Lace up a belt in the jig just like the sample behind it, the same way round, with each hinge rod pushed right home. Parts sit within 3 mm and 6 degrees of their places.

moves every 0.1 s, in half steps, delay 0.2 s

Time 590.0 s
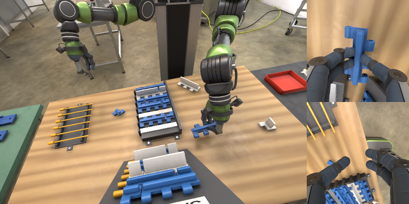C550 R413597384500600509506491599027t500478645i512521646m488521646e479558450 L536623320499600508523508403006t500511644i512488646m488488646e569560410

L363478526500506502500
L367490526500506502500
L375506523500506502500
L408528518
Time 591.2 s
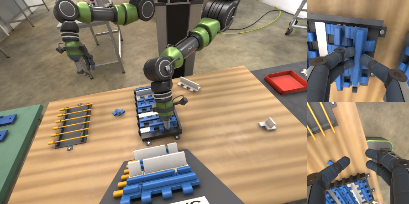C550 R413597384500600509506491599027t500478645i512521646m488521646e479558450 L499626327499600508517508402006t500511644i512488646m488488646e556557401

L502508500502500504500
L502514500
L502518500
L502516502
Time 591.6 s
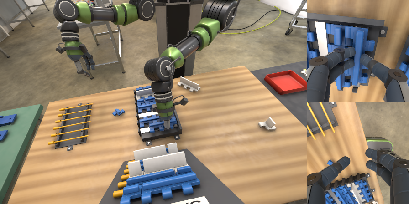C550 R413597384500600509506491599027t500478645i512521646m488521646e479558450 L499627327498600509517509402006t500511644i512488646m488488646e557557401

L502512502
hold
L502504502
hold
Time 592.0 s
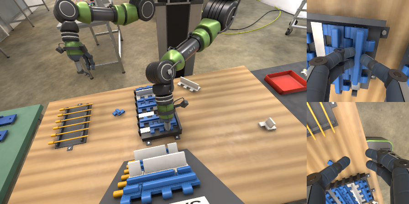C550 R413597384500600509506491599027t500478645i512521646m488521646e479558450 L499630327497600509517509402006t500512644i512488646m488488646e556557401

hold
Lt500487494i500512495m500512495
L502502502t500495499i500504499m500504499
Lt500501500i500499500m500499500
L502500502t500502500i500498500m500498500
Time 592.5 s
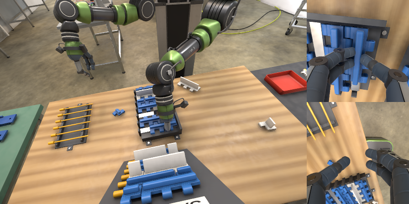C550 R413597384500600509506491599027t500478645i512521646m488521646e479558450 L499630327497600509517509402009t500513645i512487646m488487646e556557401

L502496502t500503500i500497500m500497500
L502490502t500504500i500496500m500496500
L498470504500504500500t500508500i500494500m500494500
L487452507500510500500
L458452520500522500500t500505500i500496500m500496500
L429464534500536500500t500502501
